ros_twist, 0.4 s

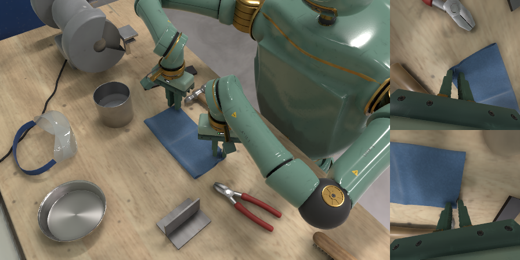R 397 -229 21, 1 0 -100, 30 -95 0, 14. L 406 -16 20, -1 0 -100, 71 -71 0, 13. Camera 779 352 747, -39 -50 -78, -78 62 0

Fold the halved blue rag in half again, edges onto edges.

right_twist: {linear: {x: -0.009, y: -0.023, z: 0.002}, angular: {x: 0.00, y: 0.00, z: 0.00}}
right_gripper: {position: 0.014}
left_twist: {linear: {x: -0.024, y: 0.024, z: 0.000}, angular: {x: 0.00, y: 0.00, z: 0.00}}
left_gripper: {position: 0.013}
